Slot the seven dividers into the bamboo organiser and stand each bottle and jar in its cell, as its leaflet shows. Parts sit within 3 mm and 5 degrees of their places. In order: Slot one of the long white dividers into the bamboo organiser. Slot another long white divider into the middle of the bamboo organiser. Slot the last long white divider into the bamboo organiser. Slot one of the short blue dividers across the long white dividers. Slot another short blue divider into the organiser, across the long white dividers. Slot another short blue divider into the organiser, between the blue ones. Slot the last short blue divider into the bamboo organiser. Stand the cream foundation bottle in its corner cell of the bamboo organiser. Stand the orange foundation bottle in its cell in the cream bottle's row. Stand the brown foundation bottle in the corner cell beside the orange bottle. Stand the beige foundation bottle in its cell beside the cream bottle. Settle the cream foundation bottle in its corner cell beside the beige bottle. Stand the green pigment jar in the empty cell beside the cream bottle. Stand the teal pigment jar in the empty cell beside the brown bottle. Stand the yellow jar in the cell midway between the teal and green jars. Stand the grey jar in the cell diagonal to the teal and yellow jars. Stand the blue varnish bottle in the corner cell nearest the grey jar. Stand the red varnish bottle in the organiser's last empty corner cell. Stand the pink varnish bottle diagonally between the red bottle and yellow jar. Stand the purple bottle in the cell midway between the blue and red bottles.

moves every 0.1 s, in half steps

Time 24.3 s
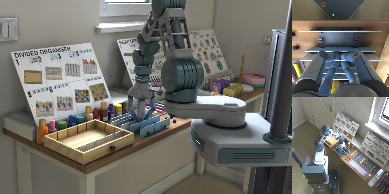C516 R500639630500600500401500490010t500486657i515500657m500515657r485500657e518516590

Rt500499500i498500500m500501500r499500500
Rt500502498i496500497m500495497r504500497
Rt500505497i491500495m500490495r509500495
Rt500508496i488500493m500487493r513500493
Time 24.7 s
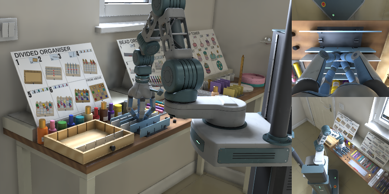C516 R500639630500600500401500490008t500487656i513500657m500513657r487500657e518516590

hold
R500492500
R500480500t500506497
R499462498r510500495
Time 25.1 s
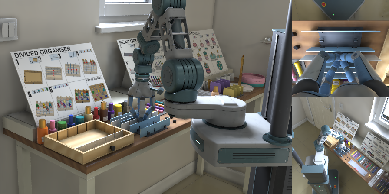C516 R500637630500600500401500490006t500487656i512500656m500512657r488500656e519516589

R499438498
R493428490
R477440474
R458462454
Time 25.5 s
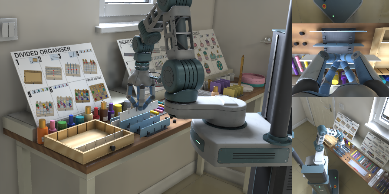C516 R498624627500600501401500490006t500487656i512500656m500512656r488500656e523511578

R440482434
R431496421
R426500415
R424500416
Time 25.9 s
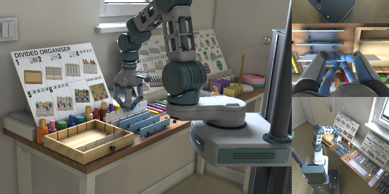C516 R484621611501600501401501490006t500487656i512500656m500512656r488500656e521511569

R424500416
R426500415
R426500415
R427500417
